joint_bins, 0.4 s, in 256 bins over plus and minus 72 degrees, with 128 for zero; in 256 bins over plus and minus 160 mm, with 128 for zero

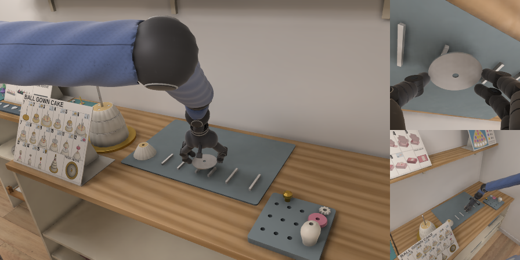R joints 89 70 -122 99 -31 -5 5, 754 -523 67, 38 21 -90, -36 93 6, 84, tips 0 -56 177, 15 56 178, -15 47 178. Torso joints 905. Base. Camera -150 -1113 788, 72 49 -49, 52 -85 -10

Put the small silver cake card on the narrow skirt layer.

135 129 128 134 121 127 131 116 128 128 128 128 128 128 128 128 128 128 128 128 128
